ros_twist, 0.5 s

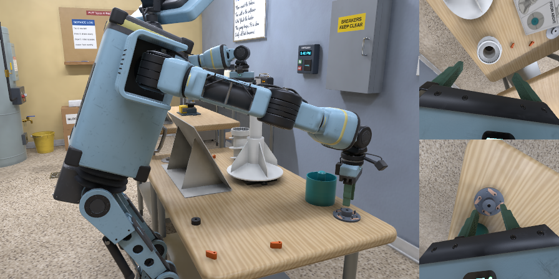R 618 -383 62, 0 0 -100, -81 -58 0, 48. L 569 305 321, 0 0 -100, -70 72 0, 110. Base. Camera -125 -1123 494, 34 91 -24, 94 -35 -1

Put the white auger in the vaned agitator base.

right_twist: {linear: {x: 0.000, y: 0.000, z: 0.000}, angular: {x: 0.00, y: 0.00, z: 0.00}}
right_gripper: {position: 0.048}
left_twist: {linear: {x: -0.001, y: -0.003, z: -0.099}, angular: {x: 0.00, y: 0.00, z: 0.00}}
left_gripper: {position: 0.110}
cmd_vel: {linear: {x: 0.000, y: 0.000}, angular: {z: 0.000}}
